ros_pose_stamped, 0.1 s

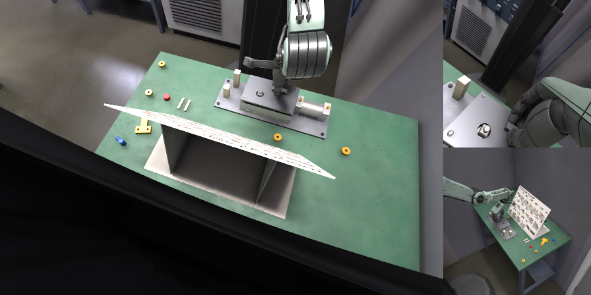R 532 152 906, -1 -1 -100, -100 1 1, 8, tips 19 42 149, 31 69 149, 9 69 150, -14 52 67. Base. Camera 978 136 1405, -37 -14 -92, -33 94 -1
pose: {position: {x: 0.5324, y: 0.1516, z: 0.9062}, orientation: {x: 0.704, y: -0.710, z: 0.000, w: 0.004}}
gripper: {position: 0.0078}
thumb: {thumb_x: 0.0194, thumb_y: 0.0418, thumb_z: 0.1487}
index: {index_x: 0.0307, index_y: 0.0687, index_z: 0.1494}
middle: {middle_x: 0.0088, middle_y: 0.0687, middle_z: 0.1500}
ring: {ring_x: -0.0136, ring_y: 0.0516, ring_z: 0.0674}
base: {forward: 0.0000, left: 0.0000, turn_left: 0.000}

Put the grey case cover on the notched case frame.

pose: {position: {x: 0.5325, y: 0.1517, z: 0.9031}, orientation: {x: 0.704, y: -0.710, z: 0.001, w: 0.004}}
gripper: {position: 0.0000}
thumb: {thumb_x: 0.0229, thumb_y: 0.0716, thumb_z: 0.1369}
index: {index_x: 0.0279, index_y: 0.0555, index_z: 0.1445}
middle: {middle_x: 0.0073, middle_y: 0.0549, middle_z: 0.1437}
ring: {ring_x: -0.0136, ring_y: 0.0507, ring_z: 0.0680}
base: {forward: -0.0001, left: 0.0000, turn_left: 0.000}
